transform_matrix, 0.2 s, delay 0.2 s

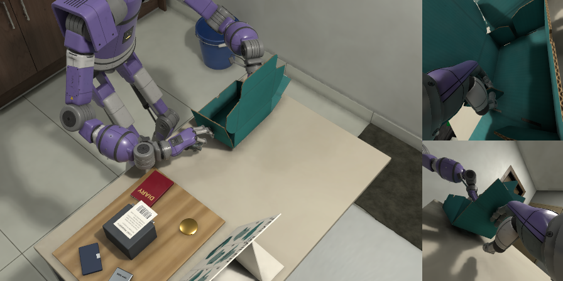R 508 -154 860, 40 65 -65, 33 56 76, 57, tips 15 13 124, 25 89 125, 7 81 125, -10 40 66. L 557 97 836, 16 3 -99, -59 80 -7, 0, tips 15 -35 107, 20 -49 106, 7 -46 60, -10 -43 56. Base. Camera 1220 -1008 2246, -39 49 -78, 80 60 -3
right matrix: -0.856 0.333 0.396 0.508 0.517 0.563 0.645 -0.154 -0.008 0.757 -0.654 0.860; gripper: 0.057; thumb: 0.015 0.013 0.124; index: 0.025 0.089 0.125; middle: 0.007 0.081 0.125; ring: -0.010 0.040 0.066
left matrix: -0.789 -0.594 0.158 0.557 -0.597 0.801 0.031 0.097 -0.145 -0.070 -0.987 0.836; gripper: 0.000; thumb: 0.015 -0.035 0.107; index: 0.020 -0.049 0.106; middle: 0.007 -0.046 0.060; ring: -0.010 -0.043 0.056
base: 0.000 0.000 0.000

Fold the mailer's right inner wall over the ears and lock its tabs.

right matrix: -0.821 0.366 0.438 0.510 0.571 0.531 0.626 -0.165 -0.003 0.764 -0.645 0.848; gripper: 0.054; thumb: 0.015 0.014 0.124; index: 0.024 0.084 0.125; middle: 0.007 0.080 0.125
left matrix: -0.790 -0.597 0.139 0.562 -0.601 0.799 0.018 0.098 -0.122 -0.069 -0.990 0.825; thumb: 0.020 -0.054 0.096; index: 0.023 -0.037 0.097; middle: 0.006 -0.045 0.063
